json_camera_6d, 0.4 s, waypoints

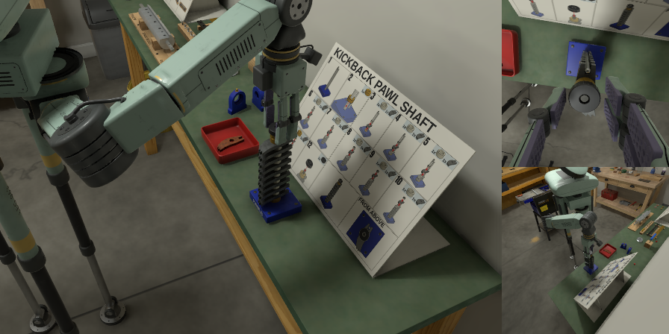R 51 -79 897, 0 74 67, 55 56 -62, 44. Base. Camera 761, 0 -74 -67
{"arm": {"position": [0.051, -0.079, 0.897], "rotation": [0.837, -0.367, 0.405, 0.547, 0.559, -0.623], "gripper": 0.044}, "base": [0.000, 0.000, 0.000]}

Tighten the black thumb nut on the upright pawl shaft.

{"arm": {"position": [0.050, -0.080, 0.898], "rotation": [0.029, -0.668, 0.743, 1.000, 0.018, -0.022], "gripper": 0.044}, "base": [0.000, 0.000, 0.000]}
